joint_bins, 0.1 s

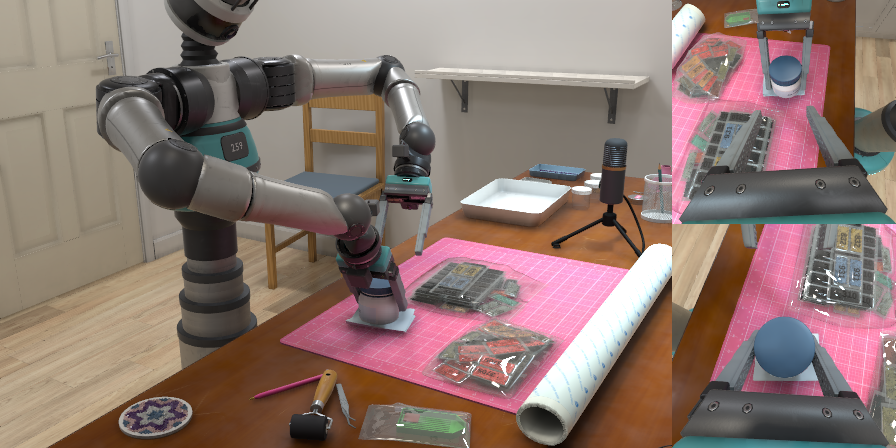R joints 82 36 -107 99 -74 43 -49, 372 20 32, -9 56 -82, 99 17 0, 66. L joints 90 74 -114 123 108 -31 136, 350 116 96, 20 -69 -70, -96 -28 0, 66. Torso joints 170. Camera 984 -991 549, -54 78 -31, 83 56 -3

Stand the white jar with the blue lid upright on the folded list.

128 128 128 128 128 128 128 254 128 128 128 128 128 128 128 209 128
